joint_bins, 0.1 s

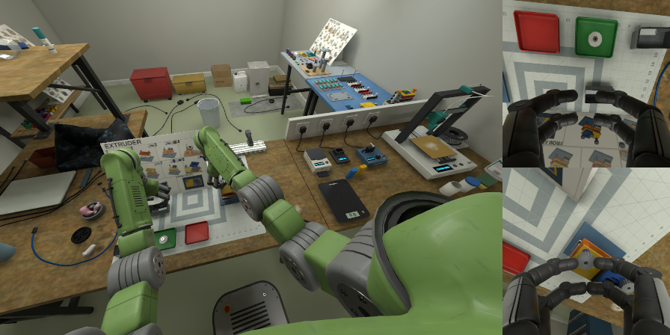R joints -20 27 51 17 130 130 -151, 571 -30 110, -14 -9 -99, 55 -83 0, 19, tips 19 -17 130, 18 18 131, -18 7 127, -18 -7 127. L joints 6 1 58 55 117 152 20, 538 250 137, 0 0 -100, 2 100 0, 22, tips 18 19 131, 18 -19 130, -18 -19 130, -18 18 130. Torso joints 835. Base. Camera 108 -21 776, 60 -19 -78, -29 -96 0

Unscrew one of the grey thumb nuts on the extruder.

129 129 123 134 130 132 153 42 128 126 128 128 130 128 128 129 128 128 127 128 128 128 128 128 128 128 128 45 128 128 128 128 128 128 128 128 128 128 128 128 128 128 128 128
